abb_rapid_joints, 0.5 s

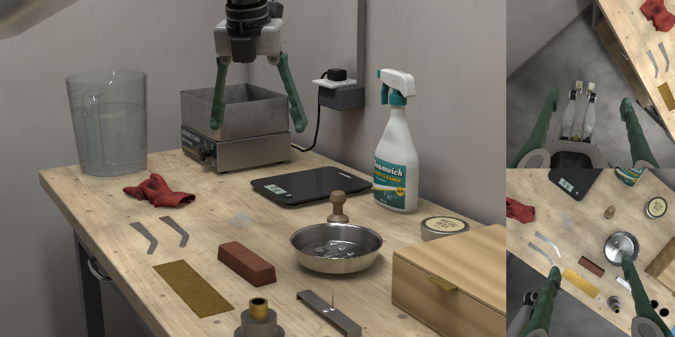R joints 10 117 18 106 -71 19 118, 498 -578 1133, 20 -1 -98, 2 -100 1, 124. L joints 162 -1 -104 100 -66 42 -166, 433 -28 1208, 0 0 -100, 0 -100 0, 124. Torso joints 467. Camera -558 -918 1392, 91 30 -29, 31 -95 -3
T_ROB_R: MoveAbsJ [9.7,117.0,17.7,105.7,-71.0,18.8,118.3], vmax, fine, tool0;
T_ROB_R: g_MoveTo 124.0;
T_ROB_L: MoveAbsJ [162.3,-0.8,-103.7,100.1,-66.1,42.4,-165.5], vmax, fine, tool0;
T_ROB_L: g_MoveTo 124.0;
Set_torso [466.8];

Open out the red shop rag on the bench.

T_ROB_R: MoveAbsJ [21.6,104.1,8.5,107.5,-68.1,5.4,109.2], vmax, fine, tool0;
T_ROB_L: MoveAbsJ [162.3,-0.9,-103.8,100.0,-66.1,42.4,-165.5], vmax, fine, tool0;
